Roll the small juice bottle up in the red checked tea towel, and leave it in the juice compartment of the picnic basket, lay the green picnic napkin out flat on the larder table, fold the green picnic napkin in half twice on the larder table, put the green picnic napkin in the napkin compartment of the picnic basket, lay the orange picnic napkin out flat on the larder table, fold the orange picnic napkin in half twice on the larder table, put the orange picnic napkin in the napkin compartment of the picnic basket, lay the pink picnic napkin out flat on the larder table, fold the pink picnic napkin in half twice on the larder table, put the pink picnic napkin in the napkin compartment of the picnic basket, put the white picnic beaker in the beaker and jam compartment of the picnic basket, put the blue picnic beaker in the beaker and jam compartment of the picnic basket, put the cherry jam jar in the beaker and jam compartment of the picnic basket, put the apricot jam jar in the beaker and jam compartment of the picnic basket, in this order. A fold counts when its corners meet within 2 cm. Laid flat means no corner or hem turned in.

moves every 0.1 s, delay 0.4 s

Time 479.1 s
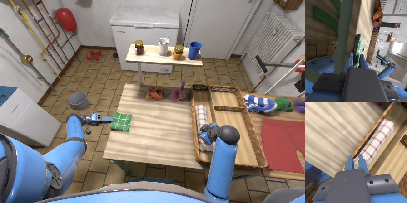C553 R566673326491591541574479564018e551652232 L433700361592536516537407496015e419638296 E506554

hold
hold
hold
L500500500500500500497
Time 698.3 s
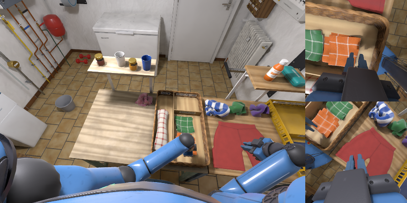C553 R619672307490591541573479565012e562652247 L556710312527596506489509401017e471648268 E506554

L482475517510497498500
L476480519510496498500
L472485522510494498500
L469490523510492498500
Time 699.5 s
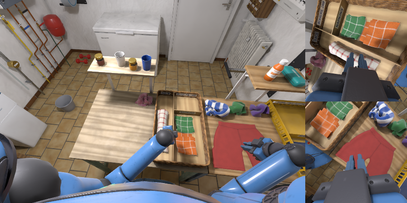C553 R619672307490591541573479565012e562652247 L528690335528584547511545412017e451652258 E506554

L478495513503490493500
L483497509501489491500
L485498508499488490500
L486498508498488489500
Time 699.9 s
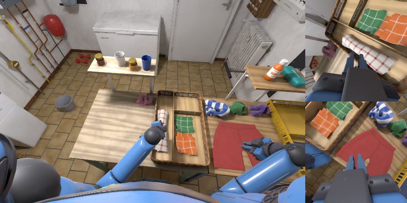C553 R619672307490591541573479565012e562652247 L512686345525576560528554421017e444652251 E506554

L487498508498488488500
L486498507497488488500
L486498507497488488500
L486498507498488488500
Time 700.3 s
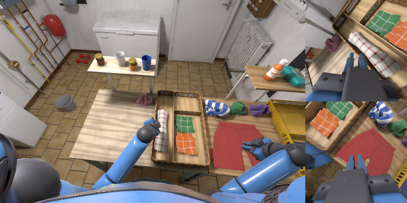C553 R619672307490591541573479565012e562652247 L506685349525573564547549426017e443652249 E506554

L486498507498488488500
L486498507497488488500
L486498507497488488500
L486497508497488488500
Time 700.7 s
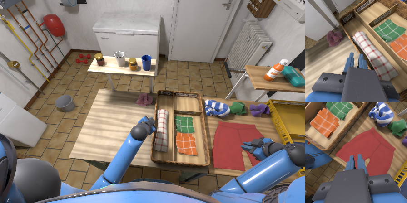C553 R619672307490591541573479565012e562652247 L500684352527571565568535435017e442652247 E506554

L486497508498488489500
L487498507498489489500
L489499505498491491500
L492499504499493494500
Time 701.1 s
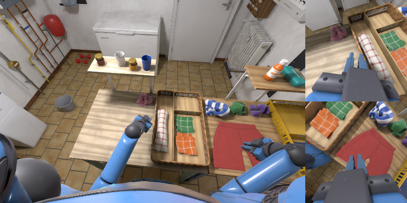C553 R619672307490591541573479565012e562652247 L493683356527569567584518448017e442652245 E506554

L495499502499496496500
L498500501
hold
hold
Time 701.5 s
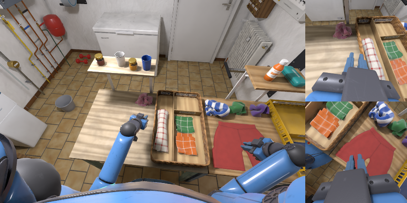C553 R619672307490591541573479565012e562652247 L488682359527567569593502462017e443652244 E506554

hold
R499500500500500500534
R498501501500499500500
R495503503499496499500
R491505506499493498500
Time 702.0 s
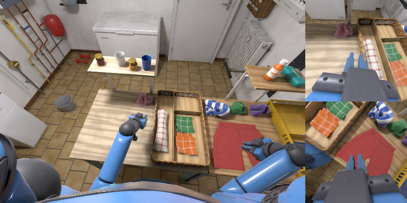C553 R619672307490591541573479565012e562652247 L487682359527567569593500463017e443652244 E506554

R485508509498490497500
R481510511497487496500
R480511512497485496500
R480512512497485496500
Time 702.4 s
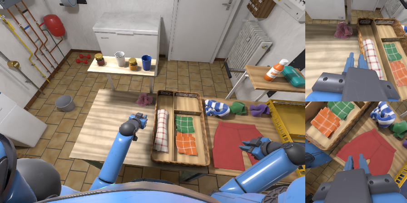C553 R617673308489591540570479568028e561652247 L487682359527567569593500463017e443652244 E506554

R480512512497485496500
R480513513497484496500
R479514514497483496500
R479513514497484495500
